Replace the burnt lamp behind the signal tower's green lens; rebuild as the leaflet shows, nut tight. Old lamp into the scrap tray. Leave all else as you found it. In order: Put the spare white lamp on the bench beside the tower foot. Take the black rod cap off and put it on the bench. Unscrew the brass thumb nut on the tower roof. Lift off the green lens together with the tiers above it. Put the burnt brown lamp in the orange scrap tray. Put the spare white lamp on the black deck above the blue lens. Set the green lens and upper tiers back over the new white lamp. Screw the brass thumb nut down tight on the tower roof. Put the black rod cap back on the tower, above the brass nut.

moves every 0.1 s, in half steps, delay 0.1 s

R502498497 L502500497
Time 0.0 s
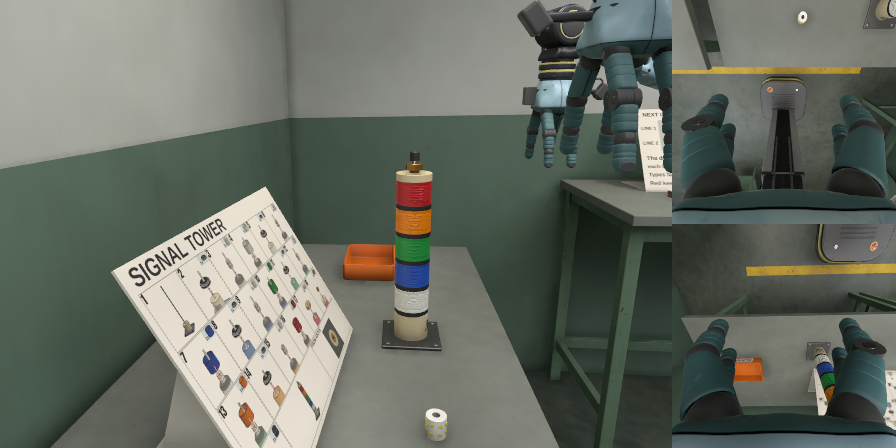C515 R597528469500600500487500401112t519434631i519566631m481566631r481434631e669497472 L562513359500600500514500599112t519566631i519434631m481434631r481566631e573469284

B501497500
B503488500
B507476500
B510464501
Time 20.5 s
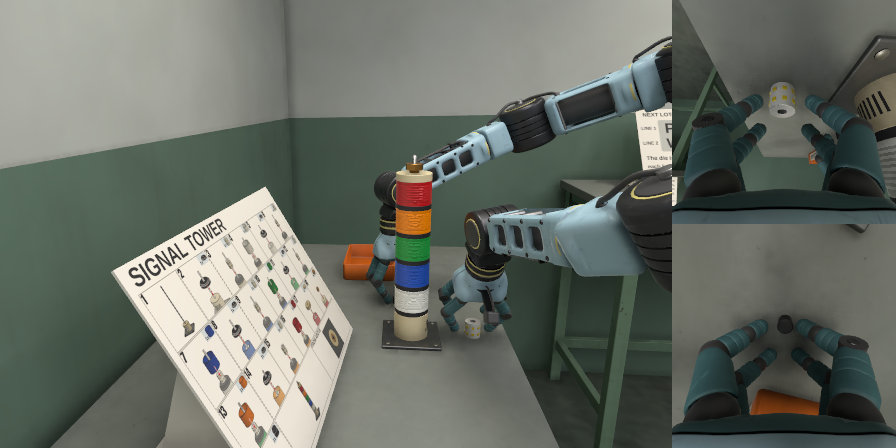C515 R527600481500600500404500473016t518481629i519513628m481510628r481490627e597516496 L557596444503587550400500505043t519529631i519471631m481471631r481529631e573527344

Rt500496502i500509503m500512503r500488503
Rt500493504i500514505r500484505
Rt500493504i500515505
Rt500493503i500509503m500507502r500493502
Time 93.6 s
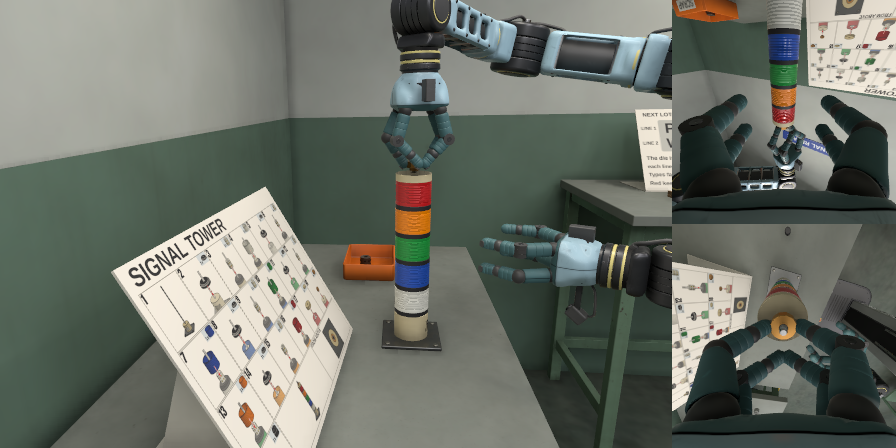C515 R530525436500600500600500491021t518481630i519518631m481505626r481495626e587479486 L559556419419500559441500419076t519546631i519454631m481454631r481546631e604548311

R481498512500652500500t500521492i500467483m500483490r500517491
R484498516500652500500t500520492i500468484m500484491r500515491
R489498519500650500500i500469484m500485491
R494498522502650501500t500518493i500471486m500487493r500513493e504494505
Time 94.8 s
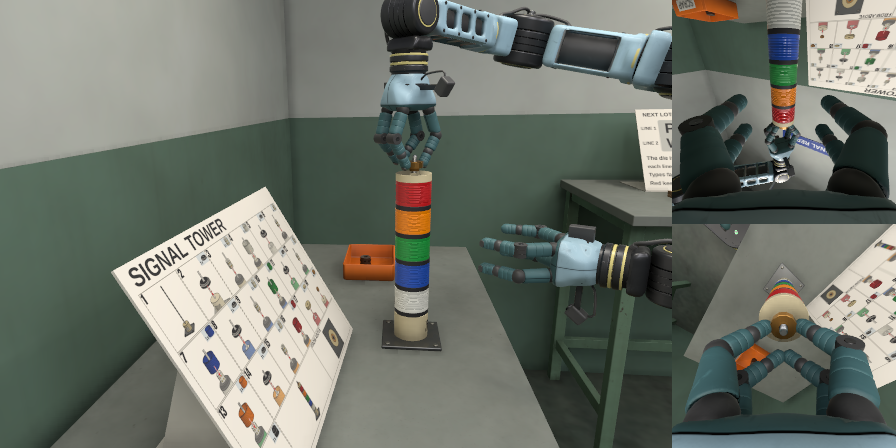C515 R528525445500600500407500465022t518481630i519519631m481506627r481494627e590475491 L559556419419500559441500419076t519546631i519454631m481454631r481546631e604548311

R527498497500650500500t500512496i500480492r500505498e512488512
R527500493500652500500t500511497i500481493m500496498r500503498e509486508
R523498488498652499500t500510497i500483494m500498499r500502499e504484500
R521500484498652499500t500509497i500484494r500501499
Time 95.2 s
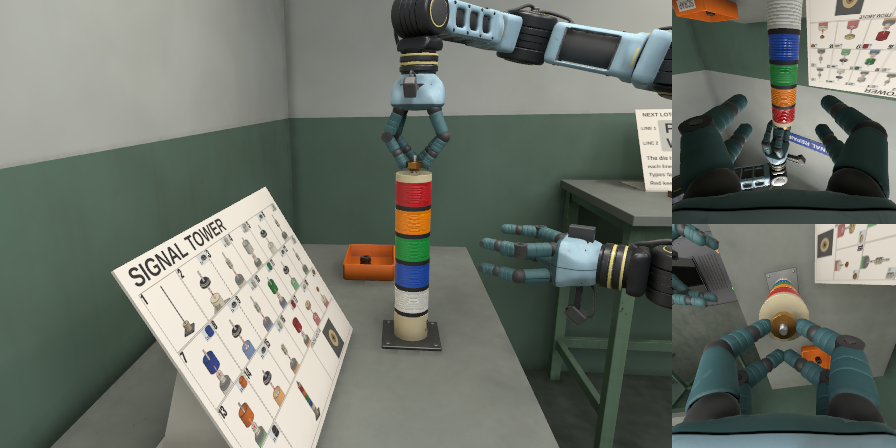C515 R532525445500600500414499550022t519481630i519519631m481506627r481493627e592473493 L559556419419500559441500419076t519546631i519454631m481454631r481546631e604548311

R517500480500652500500t500508498i500485495m500499500r500501500
R513500478500652500500i500486495m500500499r500499500
R507498476500652500500i500485495r500501500e494482483
R503498476500646500500i500486495m500500499r500501500e493482480
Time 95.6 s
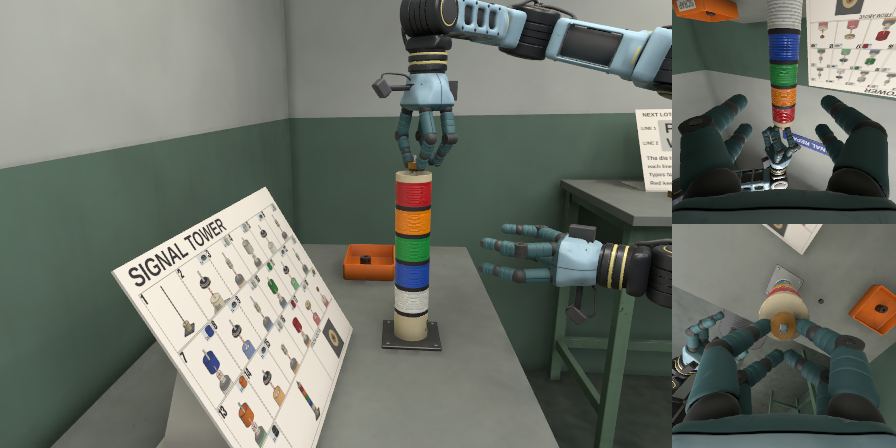C515 R535525442500600500486500599022t519480631i519519631m481507627r481492627e592471492 L559556419419500559441500419076t519546631i519454631m481454631r481546631e604548311

R499498481500616500500i500485495m500499500e495482481
R500500488500576500500t500507498i500488496
R500500496500526500500t500502500i500496499m500499500r500500499
R503500502500484500500t500499500i500501500m500501500r500499500
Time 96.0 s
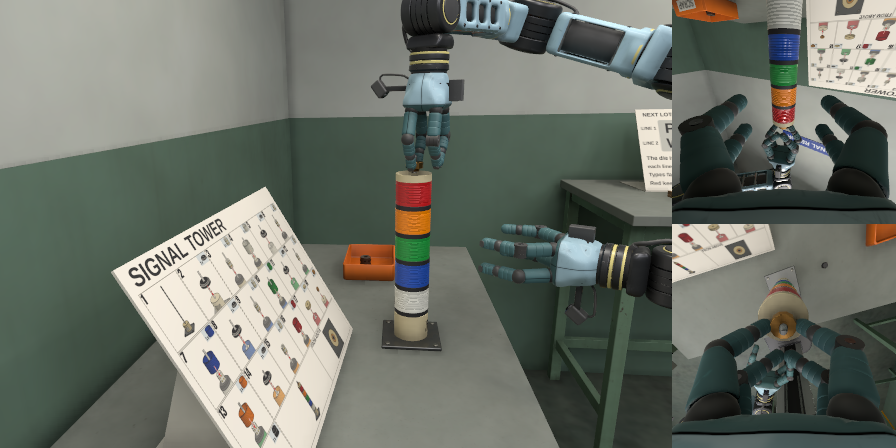C515 R534525439500600500547500588023t519480631i519519631m481507627r481493627e592468489 L559556419419500559441500419076t519546631i519454631m481454631r481546631e604548311

R506500510500432500500t500497500i500503500m500503500r500496500
R506500517500390500500t500495500i500505500m500505500r500495501
R503498523500362500500e504516516
R498498522500352500500t500499500m500508501r500493501e504516514
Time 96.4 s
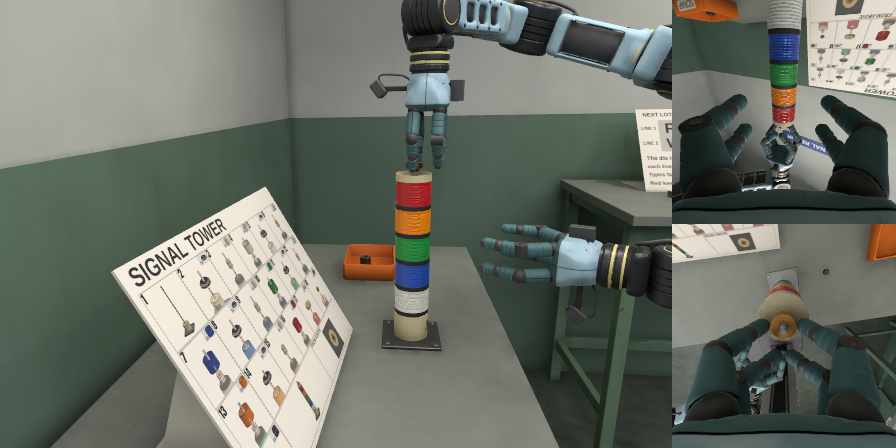C515 R535526441500600500508500600031t519476631i519523631m481510627r481489628e592471492 L559556419419500559441500419076t519546631i519454631m481454631r481546631e604548311

R494498522500348500500m500510503r500491502e502512508
R491500520500348500500m500510503r500490502e496514502
R486500515500348500500m500508503r500492502e494516499
R482498510500348500500m500505502e491516495
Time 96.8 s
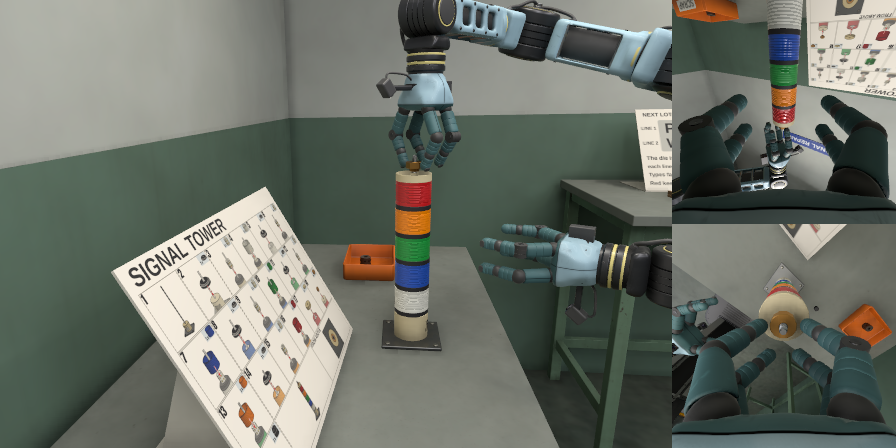C515 R533525444500600500428500569033t519476631i519525631m481520630r481480630e592473493 L559556420419500559441500419076t519546631i519454631m481454631r481546631e604549311

R478498506500348500500m500503501r500497501e489518491
R478498501500348500500e486514485
R479500497500350500500e485512482
R480500491500350500500m500501500e484512479
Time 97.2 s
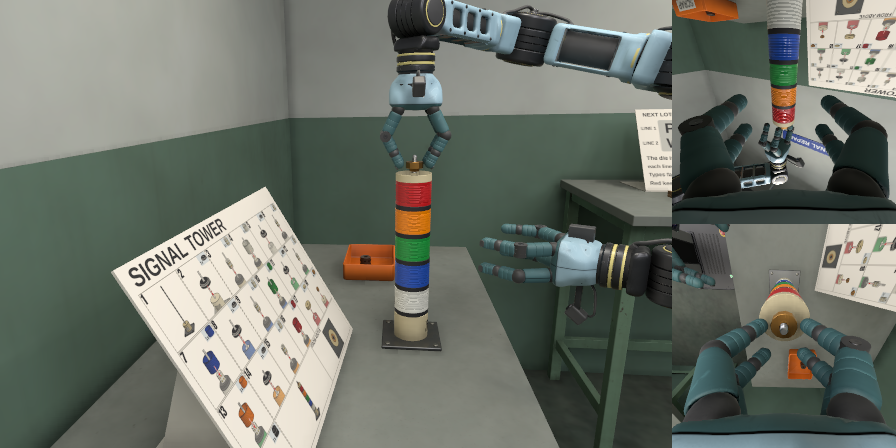C515 R529525445500600500401500486033t519476631i519525631m481523631r481476631e590475491 L559556420419500559441500419076t519546631i519454631m481454631r481546631e604549311

R483500485500348500500e484508476
R485498482499348502500
R490500478499348502500
R494498478499348502500
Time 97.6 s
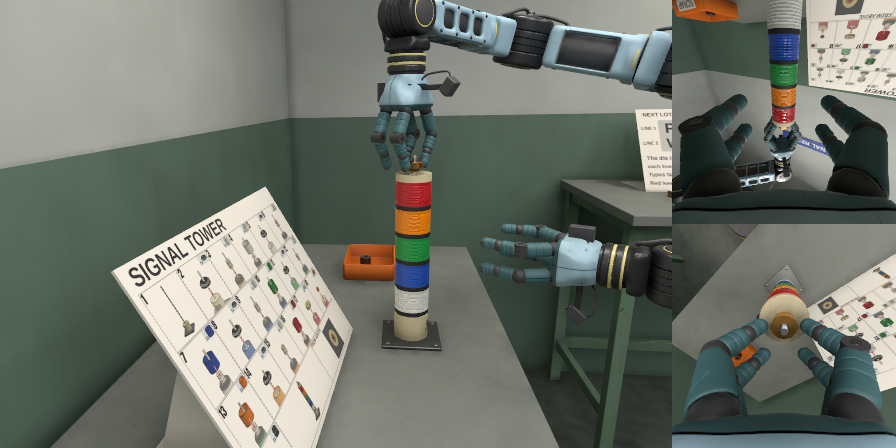C515 R526525443501600500449500414033t519476631i519525631m481524631r481476631e588477488 L559556419419500559441500419076t519546631i519454631m481454631r481546631e604548311

R501498475502348501500e490506482
R505500475502350501500e494504487
R511498477501350503500e495502492
R515498479500350500500e498506496
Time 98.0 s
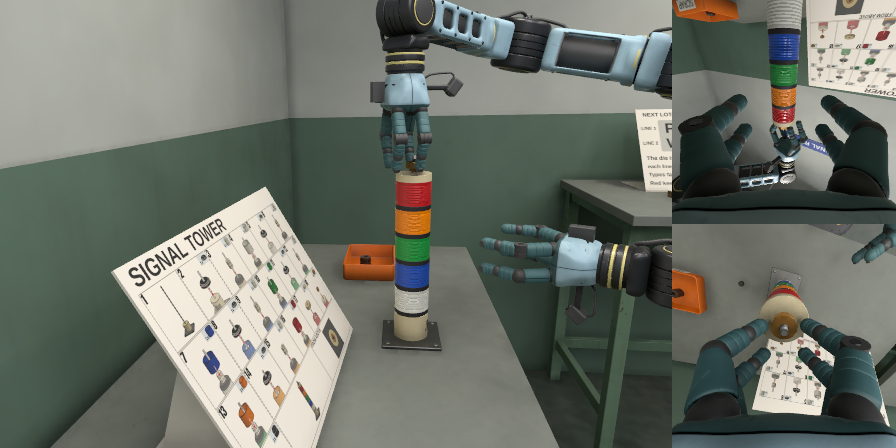C515 R526525439500600500535500406033t519476631i519525631m481524631r481476631e586478485 L559556419419500559441500419076t519546631i519454631m481454631r481546631e604548311

R519498483500348500500e501508503
R521500487500348500500e503506506
R526500492500348500500e504504509
R527500497500348500500t500505500i500494500m500495500r500504500
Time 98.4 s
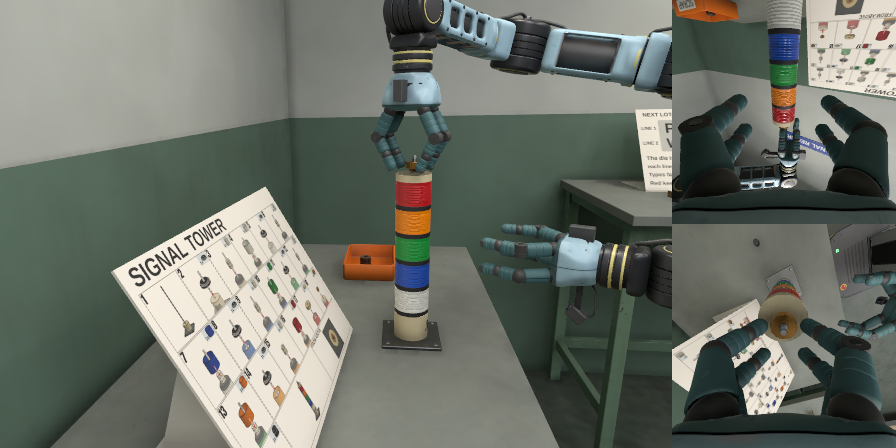C515 R529525436500600500595500469033t519476631i519525631m481524631r481476631e587479486 L559556419419500559441500419076t519546631i519454631m481454631r481546631e604548311

R526498504500350500500
R524498507500358500500t500505500r500504500
R518498506500398500500t500501500i500498500m500499500r500501500
Rt500515494i500478491m500480492r500520492
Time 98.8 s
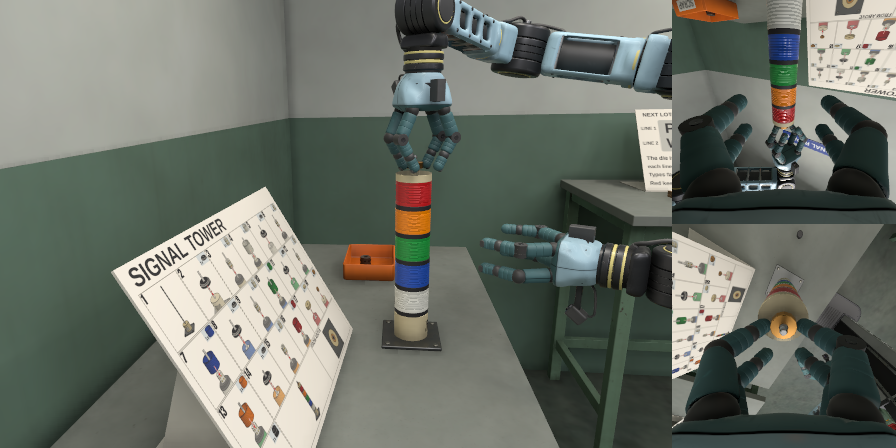C515 R532525437500600500585500552025t519479632i519521632m481520631r481480631e588481489 L559556419419500559441500419076t519546631i519454631m481454631r481546631e604548311

Rt500527486i500461477m500463478r500537479
Rt500531483i500457471m500461473r500539474
R503498499500500500500t500526487i500462476m500479486r500521486
Rt499521491i500467482m500485491r500515491
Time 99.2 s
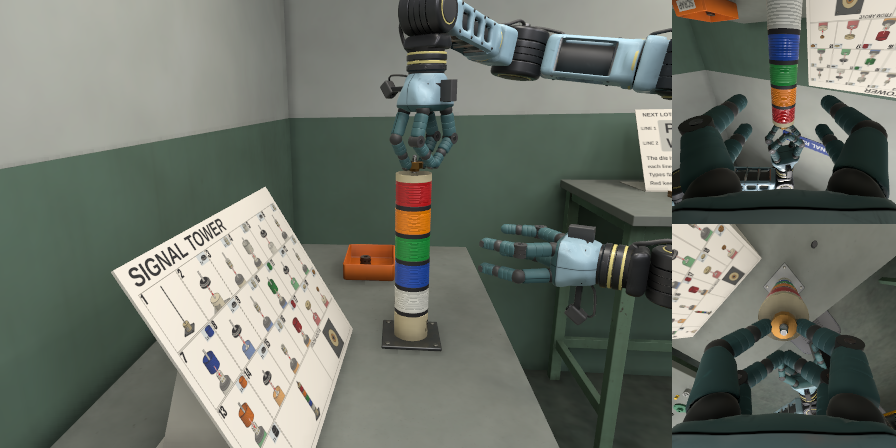C515 R533526437500600500577500564020t519482630i519519631m481505625r481495625e588481490 L559556419419500559441500419076t519546631i519454631m481454631r481546631e604548311

Rt499518493i500471485m500488494r500512494
Rt499516493i500474487m500491495r500509495
Rt500515494i500476488m500492496r500507496
R499498497500526500500t500513496i500479491m500495498r500505498e499492495
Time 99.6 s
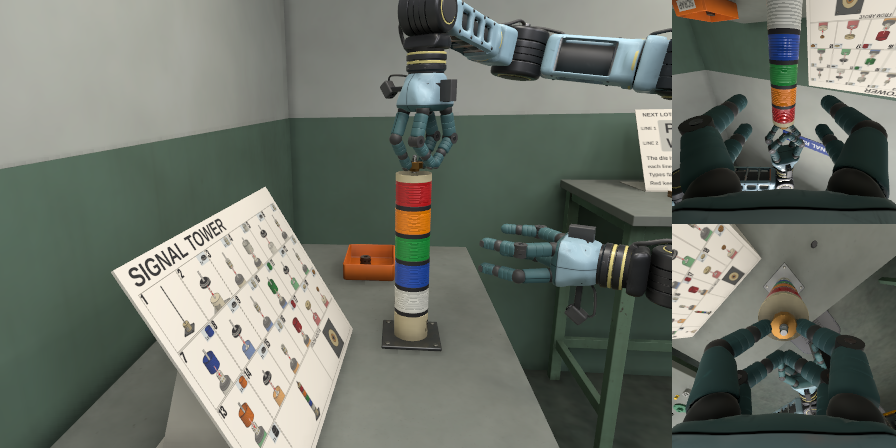C515 R533526437500600500577500564021t518481630i519519631m481505626r481494626e588481490 L559556420419500559441500419076t519546631i519454631m481454631r481546631e604548311

R492498493500574500500r500505498
R486498492500618500500t500514495i500478490m500494497r500506497
R480498495500642500500i500479491m500494497r500506497e491492481
R479498500500650500500t500513495i500480492m500495498r500505498e491488481
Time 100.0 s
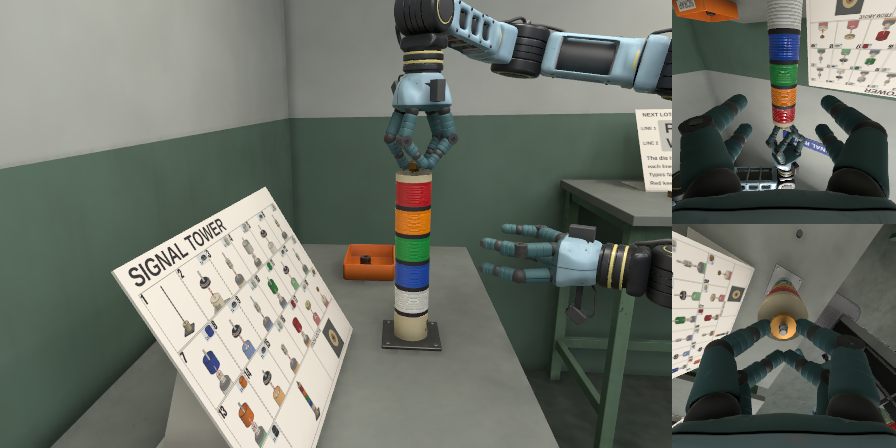C515 R531526436500600500599500514022t518481631i519519631m481506626r481494626e587480487 L559556419419500559441500419076t519546631i519454631m481454631r481546631e604549311

R479498504502652501500
R481498509502652501500
R483498513500652500500
R487498518500652500500e501494498
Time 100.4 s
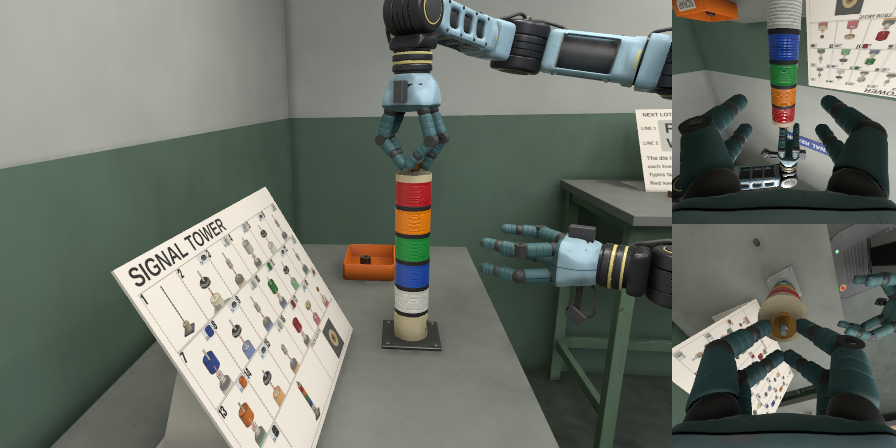C515 R527526437500600500573500431022t518481630i519519631m481506626r481494626e586479485 L559556419419500559441500419076t519546631i519454631m481454631r481546631e604549311

R492498521500652500500t501512496i500481492m500496498r500504498e503490502
R496498523502652501500e506488506
R502498524502652501500m500497498r500503498e509494512
R507498523500650500500t500511496e510494515
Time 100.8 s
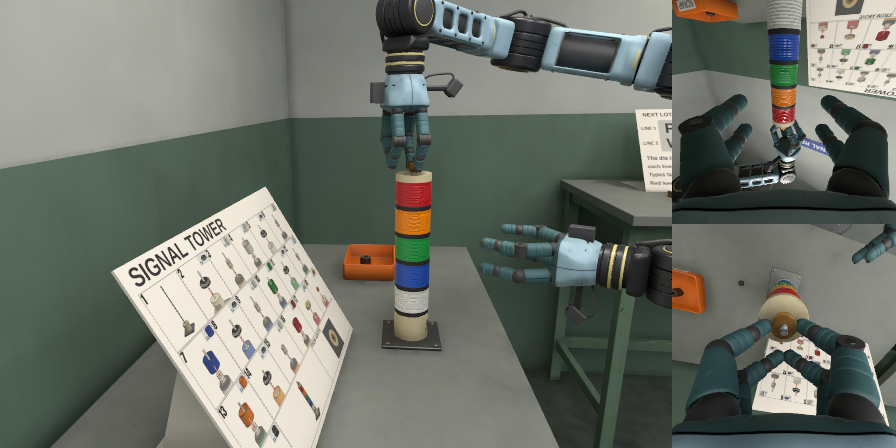C515 R525526441500600500491500400022t519481630i519519631m481506626r481493626e587477486 L559556419419500559441500419076t519546631i519454631m481454631r481546631e604548311

R513498521500650500500e512496519
R517498519500650500500t500512496i499480491m500496498r500505498e514494520
R520498517500652500500t500513495i499478490m500494497r500506497e513488517
R523498511500652500500t500514495i499477490m500493497r500507497
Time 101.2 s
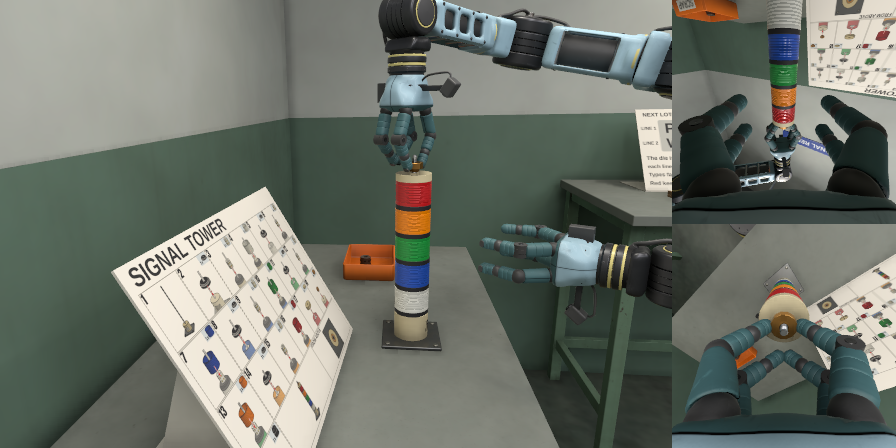C515 R527526445500600500417500444022t519481630i519519631m481506626r481494626e589476490 L559556420419500559441500419076t519546631i519454631m481454631r481546631e604548311

R526498506500652500500
R528498500500652500500
R526498495500652500500e512490512
R524498491498652499500e509484505
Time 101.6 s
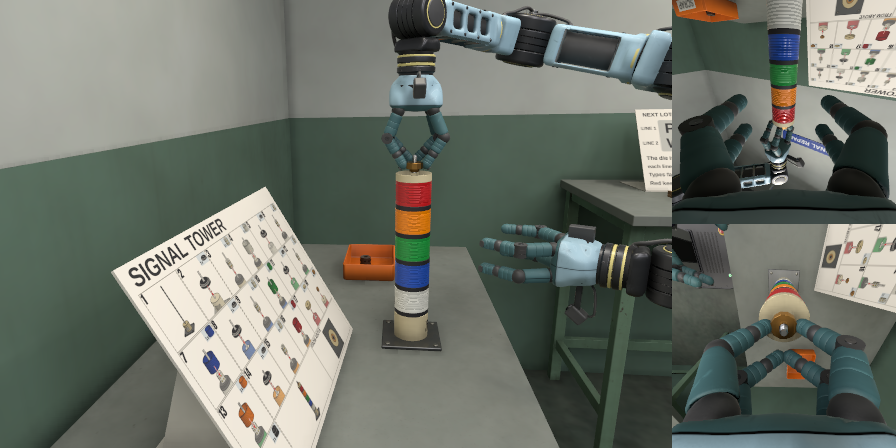C515 R531526445500600500405500530022t519481630i519519631m481506626r481494626e592475493 L559556420419500559441500419076t519546631i519454631m481454631r481546631e604548311

R523498485498652499500e506484501
R518498481500652500500t500513495i499478490m500495497r500506497e503482495
R515498479500652500500e499484490
R509498477500650500500i499479491r500505498e496484486
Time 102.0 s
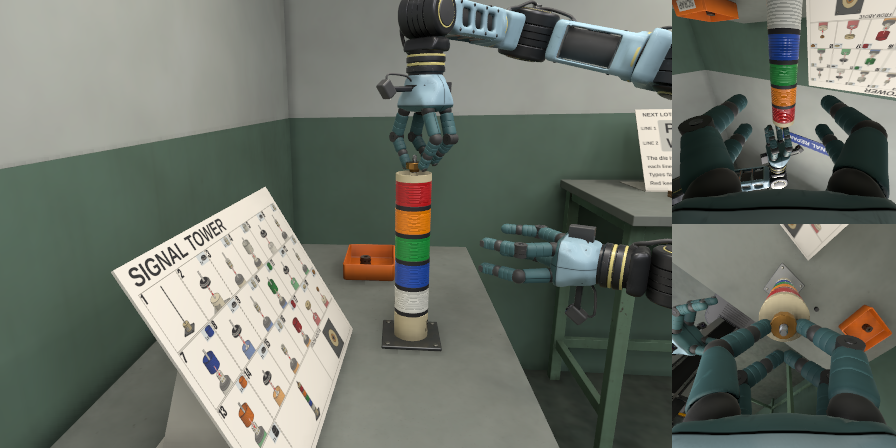C515 R534526442500600500464500593022t518481630i519519631m481506626r481494626e592472492 L559556420419500559441500419076t519546631i519454631m481454631r481546631e604548311

R504498477500650500500i499478490m500494497r500506497e494484483
R500498479500632500500e492486482
R500498484500598500500t500515494i499477489m500493496r500507496e495490485
Rt500508498i500488496m500496499r500504499
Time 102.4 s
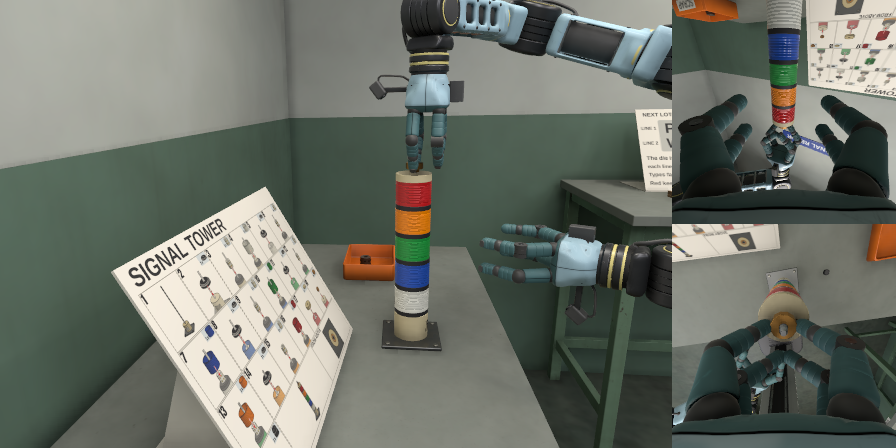C515 R534526439500600500540500591022t518481630i519519631m481506626r481494626e592469490 L559556419419500559441500419076t519546631i519454631m481454631r481546631e604548311

R503498499500508500500t500499500i500500501m500501500r500500501
R506498506500458500500t500498500i500502500m500502500r500498500
R506498513500410500500t500496500i500504500m500504500r500496500
R505498519499372502500t500497500r500496500e504514516
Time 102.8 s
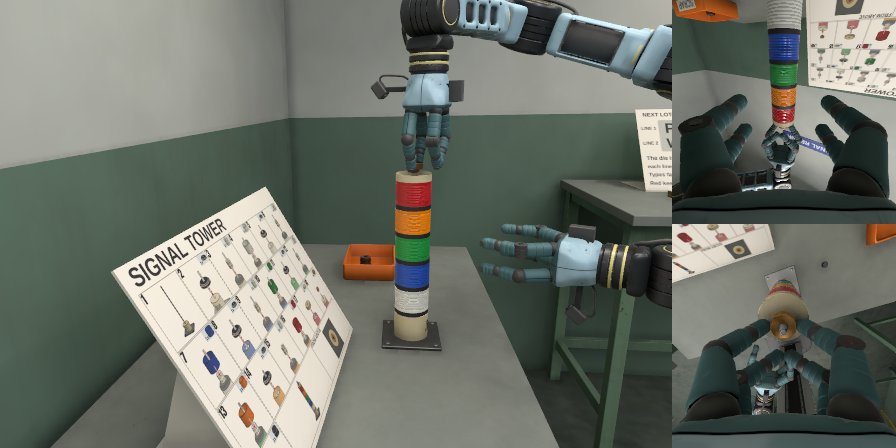C515 R535526439500600500528500596027t518478631i519521631m481508626r481492626e592470490 L559556419419500559441500419076t519546631i519454631m481454631r481546631e604548311

R500500523499356502500m500503500e504512514
R496500523500350500500m500509502r500491502 L500500500
R491500523500348500500i500501500m500511504r500489503
R487498518500348500500i500501500m500511504r500489503
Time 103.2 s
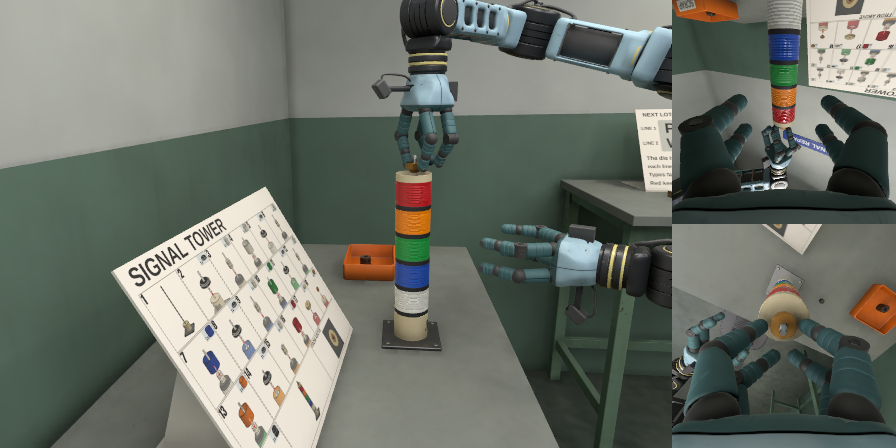C515 R534526443500600500445500583031t518476631i519523631m481516628r481484628e592472493 L559556420419500559441500419076t519546631i519454631m481454631r481546631e604548311

R483498513500348500500i500501500m500508503r500492503e493514496
R481500509500348500500e490510489
R479500504500348500500m500503501r500497501e488510486
R479498497500348500500e487510483
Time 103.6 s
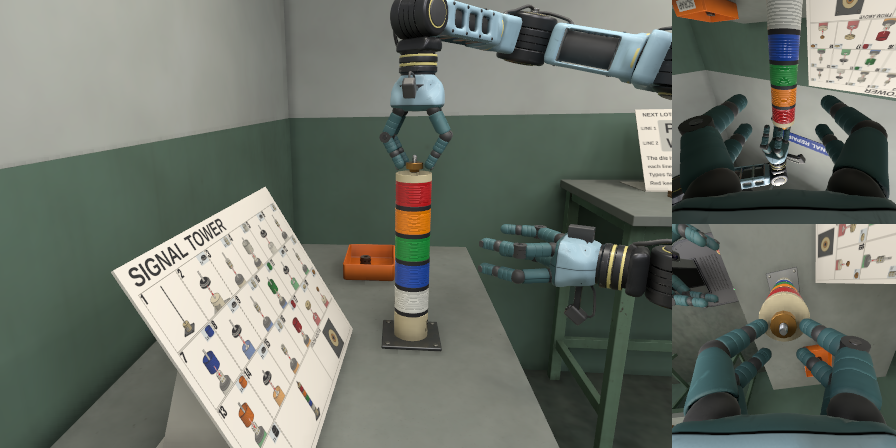C515 R530526446501600500400501509032t518476631i519524631m481523631r481477631e591475492 L559556420419500559441500419076t519546631i519454631m481454631r481546631e604549311

R479498492499350502500
R481498489501350503500m500501500
R484500484501348503500
R488500481502348501500e485508477
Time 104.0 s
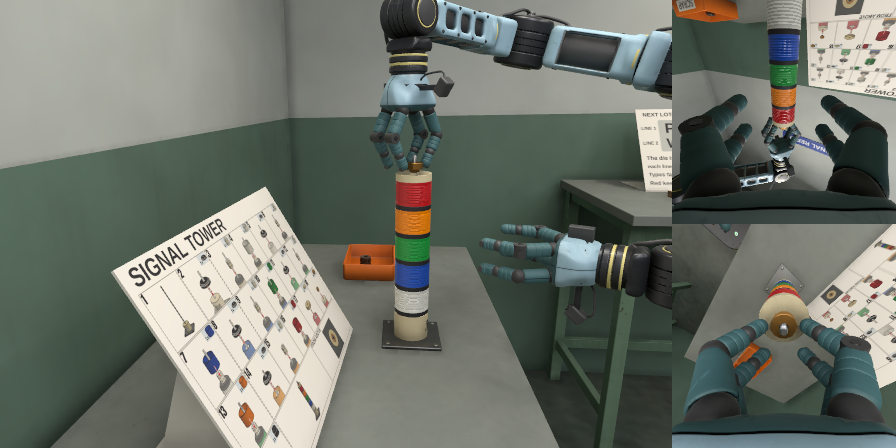C515 R527526444500600500431500428032t518476631i519524631m481524631r481476631e589477489 L559556420419500559441500419076t519546631i519454631m481454631r481546631e604548311

R493500477500348500500e487506479
R498500476500350500500e487502479
R504498474500348500500e492508486
R509498477500348500500e493506489
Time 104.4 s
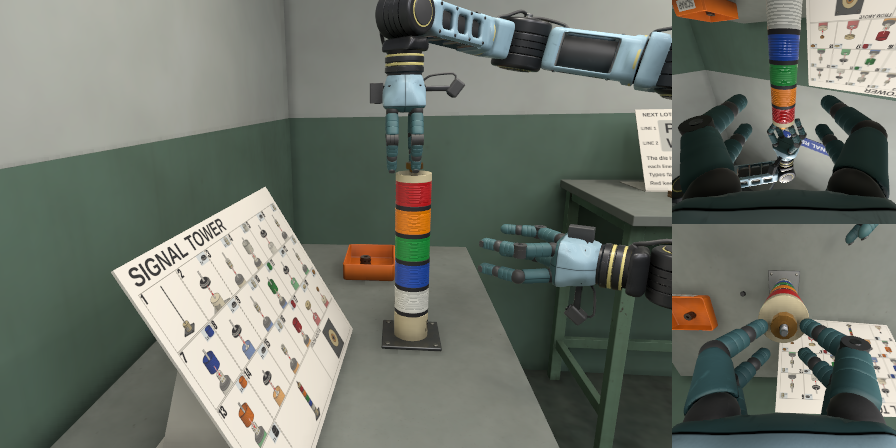C515 R526526440500600500513500401032t518476631i519524631m481524631r481476631e587478486 L559556420419500559441500419076t519546631i519454631m481454631r481546631e604548311

R513498478500348500500e497504494
R518500481499350502500
R521500484499350502500
R524498491500350500500
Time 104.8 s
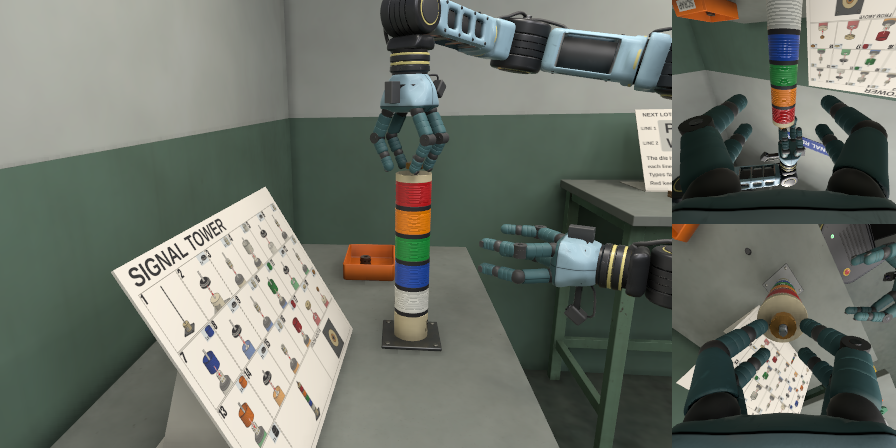C515 R528526437500600500585500448032t518476631i519524631m481524631r481476631e586479486 L559556419419500559441500419076t519546631i519454631m481454631r481546631e604548311

R526498495500348500500e502506508
R525498501500348500500t500504500i500495500m500495500r500504500e506502513
R525498505500348500500e509504517
R521498508500376500500i500495500m500495500r500504500e509508517
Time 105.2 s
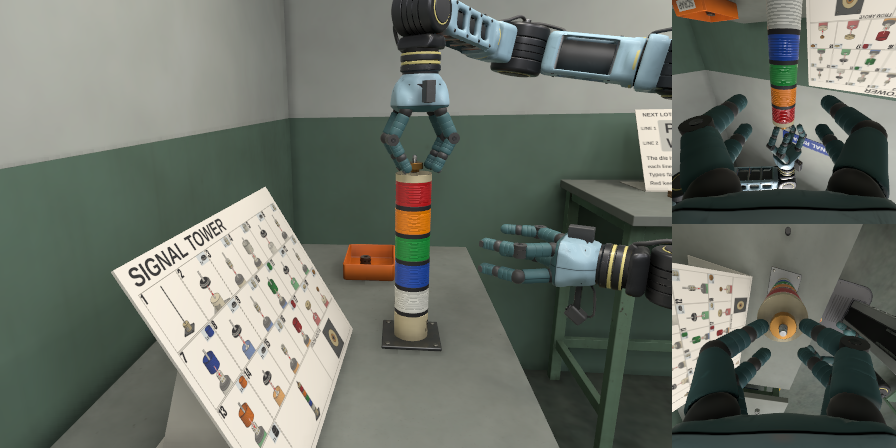C515 R532526436500600500594500535027t518479631i519521631m481521631r481478631e587480488 L559556420419500559441500419076t519546631i519454631m481454631r481546631e604548311

R513500505500424500500t500499500i500499500m500499500r500501500e506506510
R508500502500468500500t500516494i500476489m500476489r500524490
Rt500531484i500457471m500457471r500543472
Rt500539474i500449453m500452455r500548455
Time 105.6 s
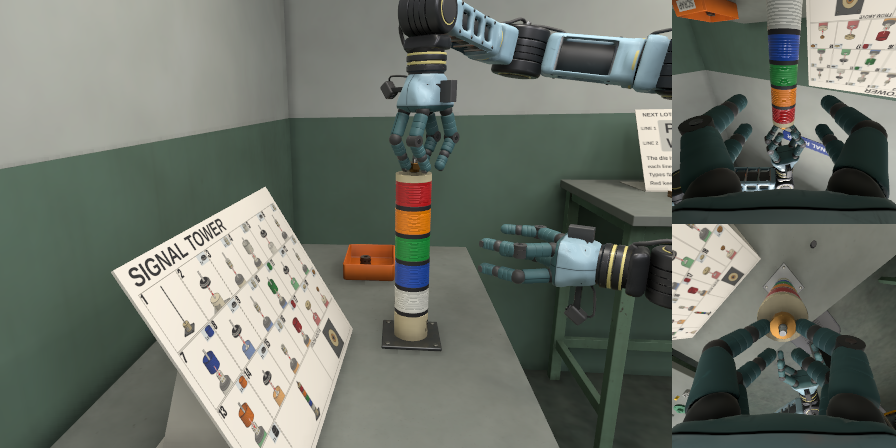C515 R533526437500600500577500564021t519481630i519518630m481505625r481494625e588481490 L559556420419500559441500419076t519546631i519454631m481454631r481546631e604548311

Rt500535478i500452460m500467471r500533470
Rt500533481i500454465m500470476r500531475
R501496498500508500500t500530485i500457470m500473481r500528480
R496496495500550500500t500529486i500458472m500474482r500526482
R488498493499598502500t500528487i500459474m500475483r500525483
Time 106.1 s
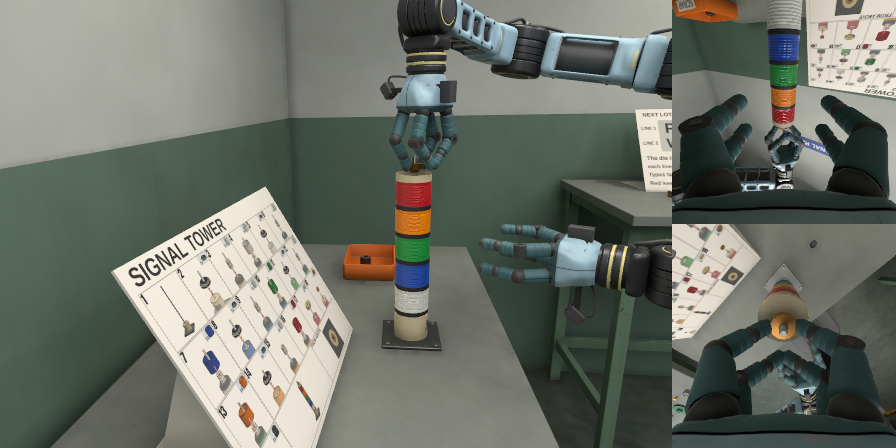C515 R533526437501600500579499562020t518481629i519518630m481504625r481495626e588481489 L559556420419500559441500419076t519546631i519454631m481454631r481546631e604548311

R483498493501634503500t500527488i500461476m500477484r500524484e493492484
R479498497502648501500t500525489i500463478m500479486r500522486e492490482
R478498501500650500500t500523490i500465480m500481488r500520488e491490481
R480498507500652500500t500522491i500467483m500483490r500518490e493492484
